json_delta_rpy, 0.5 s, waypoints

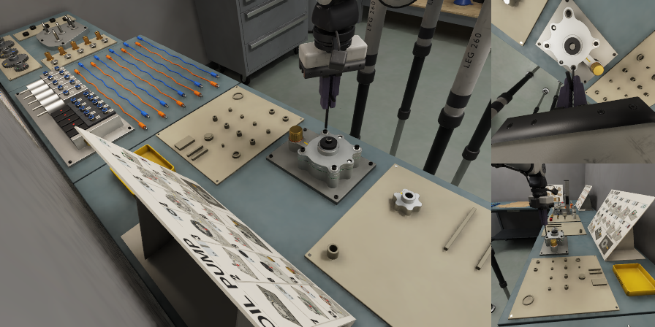R 540 114 134, 2 1 -100, 92 -40 1, 4. Base. Camera 923 521 527, -28 -65 -71, -85 51 -13

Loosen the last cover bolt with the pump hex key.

{"arm": {"position": {"x": 0.0, "y": 0.1, "z": -3.0}, "grip": 0.00}}
